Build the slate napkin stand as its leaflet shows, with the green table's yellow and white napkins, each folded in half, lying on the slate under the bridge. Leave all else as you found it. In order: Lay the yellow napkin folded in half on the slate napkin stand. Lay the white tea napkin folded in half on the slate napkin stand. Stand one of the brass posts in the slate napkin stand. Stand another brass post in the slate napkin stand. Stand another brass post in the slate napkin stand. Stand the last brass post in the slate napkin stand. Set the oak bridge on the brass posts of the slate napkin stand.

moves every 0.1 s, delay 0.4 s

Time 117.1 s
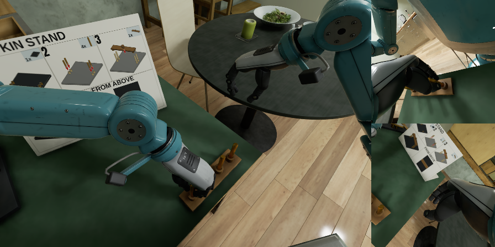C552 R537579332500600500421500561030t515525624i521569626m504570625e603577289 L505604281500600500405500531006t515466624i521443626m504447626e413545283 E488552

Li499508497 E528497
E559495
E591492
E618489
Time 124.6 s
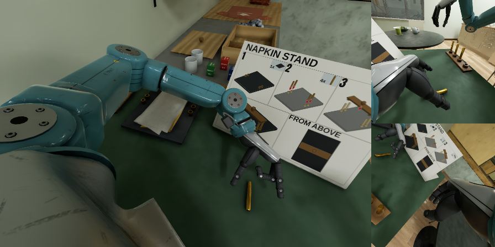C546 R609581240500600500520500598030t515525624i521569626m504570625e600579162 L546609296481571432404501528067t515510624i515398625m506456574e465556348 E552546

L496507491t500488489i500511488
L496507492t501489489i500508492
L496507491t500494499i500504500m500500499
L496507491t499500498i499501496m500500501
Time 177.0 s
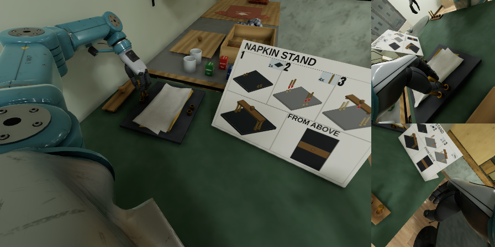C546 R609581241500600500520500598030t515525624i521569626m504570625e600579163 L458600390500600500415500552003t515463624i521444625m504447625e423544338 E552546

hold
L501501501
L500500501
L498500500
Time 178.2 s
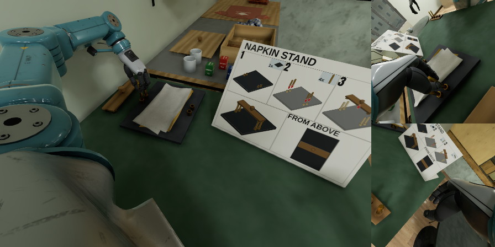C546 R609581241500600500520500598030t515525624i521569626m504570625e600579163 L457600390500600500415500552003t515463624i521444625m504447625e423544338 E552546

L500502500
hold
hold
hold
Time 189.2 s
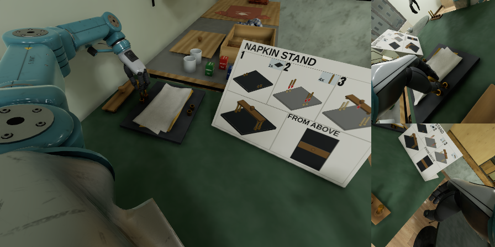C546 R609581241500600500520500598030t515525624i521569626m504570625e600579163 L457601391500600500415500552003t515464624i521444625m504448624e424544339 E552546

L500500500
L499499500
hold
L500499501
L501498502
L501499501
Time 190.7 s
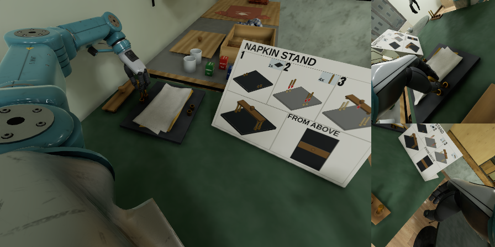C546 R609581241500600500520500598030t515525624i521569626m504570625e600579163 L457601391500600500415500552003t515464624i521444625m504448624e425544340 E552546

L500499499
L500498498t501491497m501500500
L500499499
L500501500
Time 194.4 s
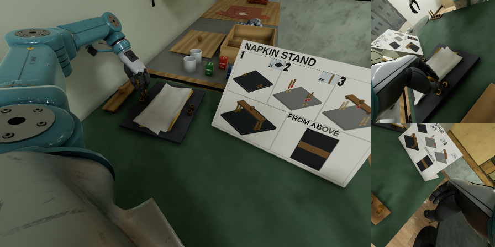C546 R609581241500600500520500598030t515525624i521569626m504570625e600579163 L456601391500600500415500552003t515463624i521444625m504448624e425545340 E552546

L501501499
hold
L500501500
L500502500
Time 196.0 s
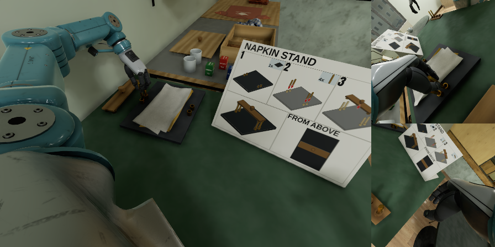C546 R609581241500600500520500598030t515525624i521569626m504570625e600579163 L457600391500600500415500552003t515463624i521444625m504448624e424544339 E552546

L500502500
hold
L500500500
L499500499
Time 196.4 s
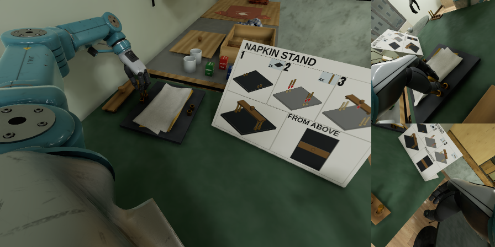C546 R609581241500600500520500598030t515525624i521569626m504570625e600579163 L457601390500600500415500552003t515463624i521444625m504448624e424544339 E552546

hold
L498499500
L498499500
hold
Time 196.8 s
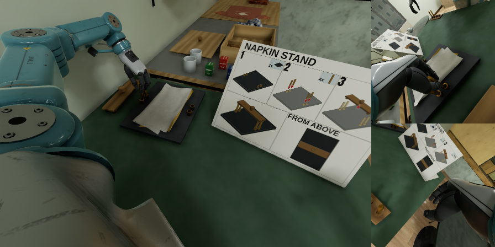C546 R609581241500600500520500598030t515525624i521569626m504570625e600579163 L457601390500600500415500552003t515463624i521444625m504448624e424544339 E552546

L500501500
hold
L500502500
L500502500
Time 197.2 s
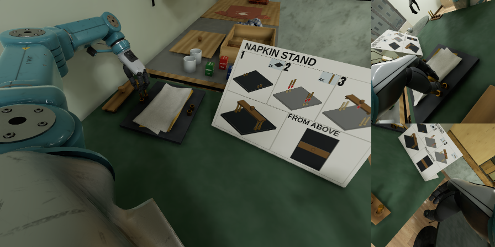C546 R609581241500600500520500598030t515525624i521569626m504570625e600579162 L456600390500600500415500552003t515463624i521444625m504448624e423544339 E552546

hold
hold
hold
hold
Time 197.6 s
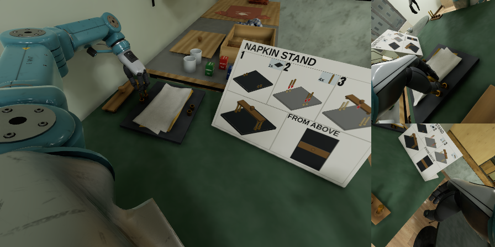C546 R609581241500600500520500598030t515525624i521569626m504570625e600579163 L456601390500600500415500552003t515463624i521444625m504448624e423544339 E552546

hold
hold
L500501500
L499499501
L499500501
hold
L500501500
L500502500
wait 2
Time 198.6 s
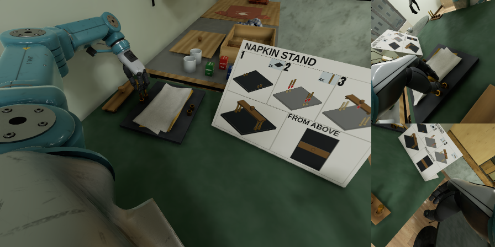C546 R609581241500600500520500598030t515525624i521569626m504570625e600579162 L456601390500600500415500552003t515463624i521444625m504448624e423544339 E552546

L499501501
L498500501t500492497m501500500
hold
L499499502
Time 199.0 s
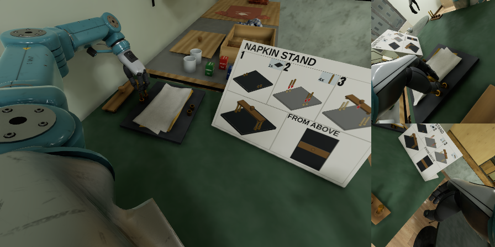C546 R609581241500600500520500598030t515525624i521569626m504570625e600579163 L456601390500600500415500552003t515463624i521444625m504448624e424544339 E552546

L500499502
L501500501
hold
L500501500
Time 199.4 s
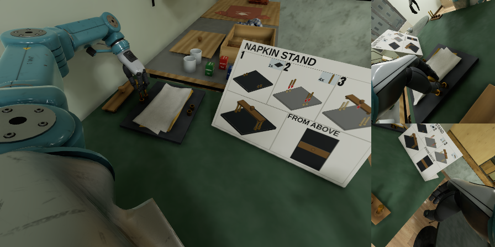C546 R609581241500600500520500598030t515525624i521569626m504570625e600579163 L456601391500600500415500552003t515463624i521444625m504447624e424544339 E552546

L500502500
L500502500
hold
hold
L500500501
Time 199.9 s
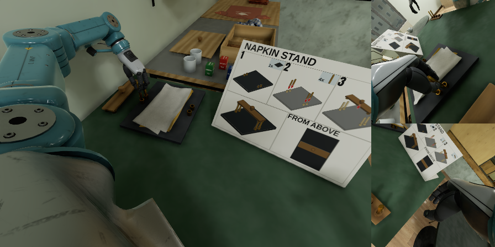C546 R609581241500600500520500598030t515525624i521569626m504570625e600579163 L456601391500600500415500552003t514463624i521444625m504447625e424544339 E552546

hold
L500500501
L501499501
L501499501
L501498501t502492498m500502499
L501498501
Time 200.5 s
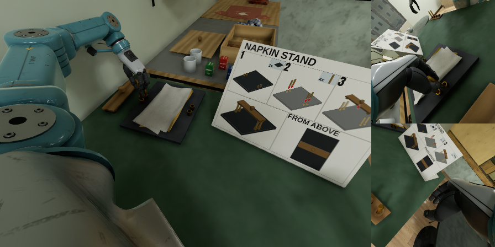C546 R609581241500600500520500598030t515525624i521569626m504570625e600579163 L456601391500600500415500552003t514463624i521444625m504447625e425545339 E552546

hold
L501500500
L500501500
L500502500
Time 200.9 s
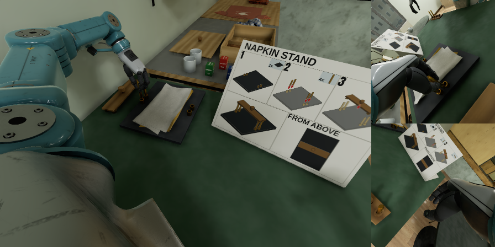C546 R609581241500600500520500598030t515525624i521569626m504570625e600579163 L456600392500600500415500552003t515463624i521444625m504447625e425545340 E552546

L500502500
hold
L500502500
L500502499
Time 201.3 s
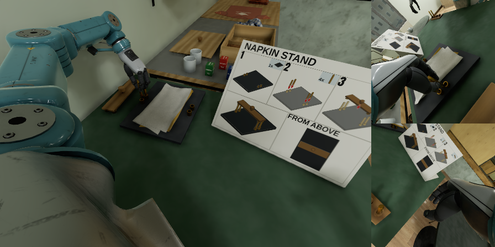C546 R609581241500600500520500598030t515525624i521569626m504570625e600579163 L456600392500600500415500552003t515464624i521444625m504447624e425545340 E552546

L499501499
L499501500
L501500500
hold
L501499500
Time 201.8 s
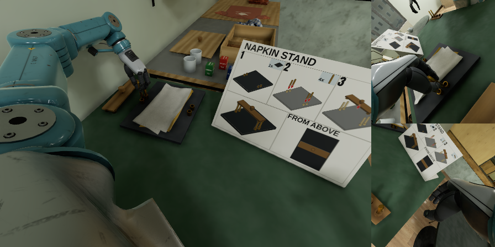C546 R609581241500600500520500598030t515525624i521569626m504570625e600579163 L457601392500600500415500552003t515464624i521444625m504447624e425545340 E552546

L502498500
L502499500
L500501500
hold
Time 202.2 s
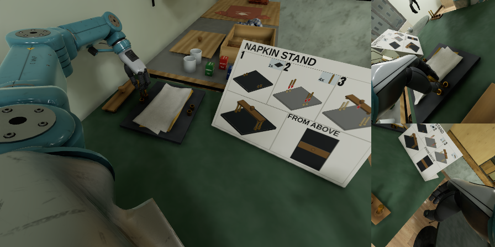C546 R609581241500600500520500598030t515525624i521569626m504570625e600579163 L457601392500600500415500552003t515464624i521444625m504447624e425545340 E552546

L500501500
L500502499
hold
L499502500
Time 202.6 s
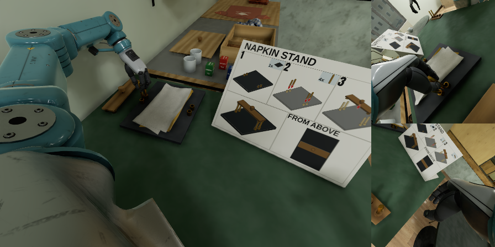C546 R609581241500600500520500598030t515525624i521569626m504570625e600579163 L457600392500600500415500552003t515464624i521444625m504447624e425545340 E552546

L500501501
L501500500
hold
L500499499
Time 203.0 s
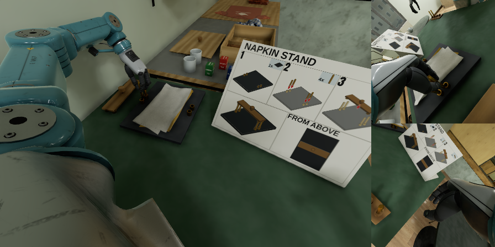C546 R609581241500600500520500598030t515525624i521569626m504570625e600579163 L457601391500600500415500552003t515464624i521444625m504447624e425545340 E552546

L500498498
L500499499
L500501500
L501502500
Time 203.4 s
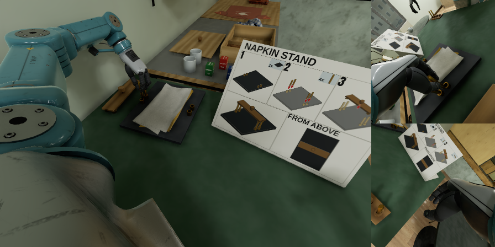C546 R609581241500600500520500598030t515525624i521569626m504570625e600579163 L457601391500600500415500552003t515464624i521444625m504447624e425545340 E552546

L501502500
hold
hold
L499501500
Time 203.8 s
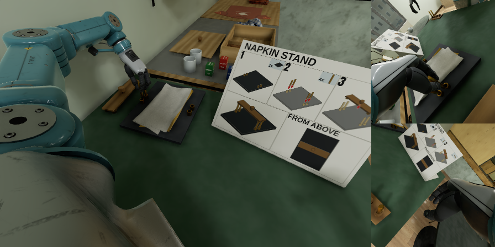C546 R609581241500600500520500598030t515525624i521569626m504570625e600579163 L457600391500600500415500552003t515464624i521444625m504447624e424544339 E552546

L500500499
L500500499
L500499499
L499498498
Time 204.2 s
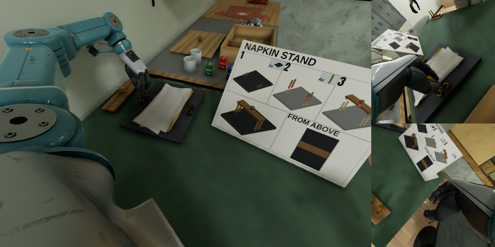C546 R609581241500600500520500598030t515525624i521569626m504570625e600579163 L458601391500600500415500552003t515464624i521444625m504447624e425545339 E552546

L499499499
L500501500
hold
L501502500
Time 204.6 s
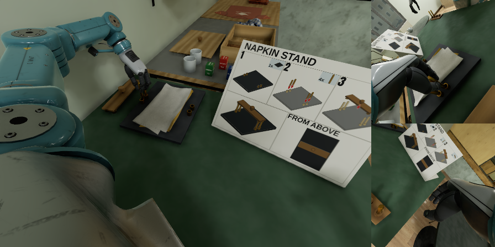C546 R609581241500600500520500598030t515525624i521569626m504570625e600579163 L457600390500600500415500552003t515464624i521444625m504447624e424544339 E552546

hold
hold
hold
L499500500
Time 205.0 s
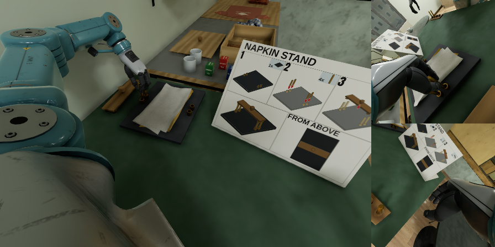C546 R609581241500600500520500598030t515525624i521569626m504570625e600579163 L457601390500600500415500552003t515464624i521444625m504447624e424544339 E552546

L498499499
L499500499
hold
hold
L500495500
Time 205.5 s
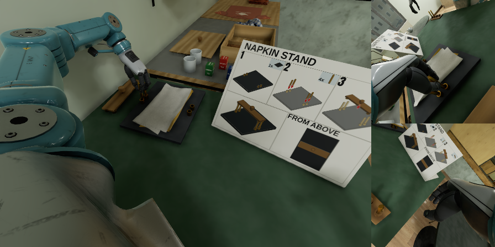C546 R609581241500600500520500598030t515525624i521569626m504570625e600579163 L457601390500600500415500552003t515464624i521444625m504447624e424544339 E552546

L499491500
L499490500
L500491500
hold
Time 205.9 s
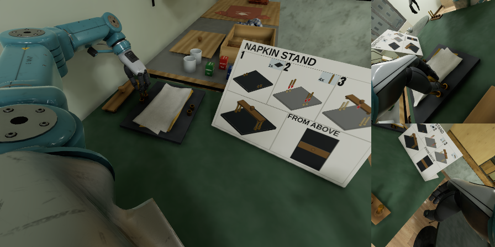C546 R609581241500600500520500598030t515525624i521569626m504570625e600579163 L457600390500600500415500552003t515464624i521444625m504447624e423544339 E552546

L500498500
hold
hold
hold
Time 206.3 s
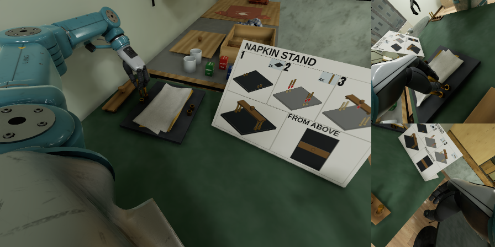C546 R609581241500600500520500598030t515525624i521569626m504570625e600579163 L457597390500600500415500552003t515464624i521444625m504447624e423543338 E552546

L500501500
L500503500
L500505499
L500506499
L500506499
L500506500
L500506500t503491498m500501500
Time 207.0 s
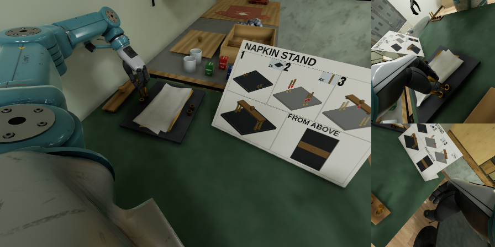C546 R609581241500600500520500598030t515525624i521569626m504570625e600579163 L457597390500600500415500552003t515464624i521444625m504447624e423543338 E552546

L500505500
L500505500
L501505500
L501506501
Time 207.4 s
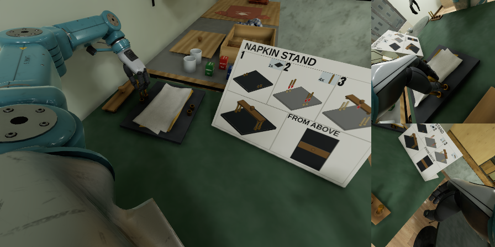C546 R609581241500600500520500598030t515525624i521569626m504570625e600579163 L457600390500600500415500552003t515464624i521444625m504447624e423544338 E552546

L500506501
L500505501
L501505501
L501504500
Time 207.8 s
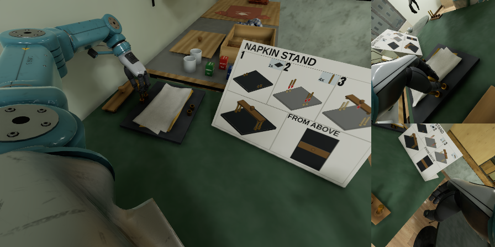C546 R609581241500600500520500598030t515525624i521569626m504570625e600579163 L457602390500600500415500552003t516463625i521444625m504447625e423544339 E552546

L500502500t501491497
L500501500
hold
hold
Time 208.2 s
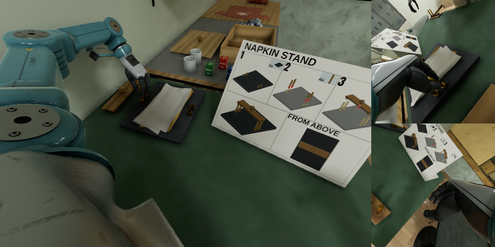C546 R609581241500600500520500598030t515525624i521569626m504570625e600579163 L457604390500600500415500552003t516463625i521444625m504447625e424545339 E552546

E498500
E486501
Lt500492497m500502499 E463504
E433507
E403511
